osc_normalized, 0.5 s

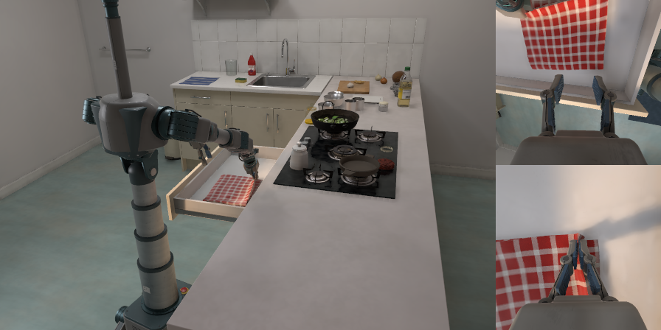R 684 -147 786, 49 8 -87, 18 -98 1, 3. L 407 -35 983, 24 -17 -96, -96 -19 -21, 51. Base. Camera -1075 -1161 1792, 78 47 -42, 50 -87 -4

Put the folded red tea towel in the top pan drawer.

[-0.003, -0.064, 0.083, 0.000, 0.000, 0.000, 0.89, 0.000, 0.000, 0.000, 0.000, 0.000, 0.000, -0.06, 0.000, 0.000, 0.000]
